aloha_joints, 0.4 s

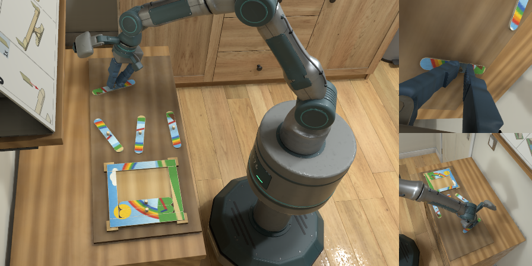R joints 34 33 89 19 44 37, 609 -323 39, 34 5 -94, 93 12 34, 14. Torso joints 45. Camera 800 729 1143, -29 -55 -78, -94 34 10
[0.595, 0.579, 1.550, 0.335, 0.773, 0.639, 0.16, 0.045]

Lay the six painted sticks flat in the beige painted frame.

[0.592, 0.577, 1.559, 0.336, 0.765, 0.640, 0.16, 0.045]
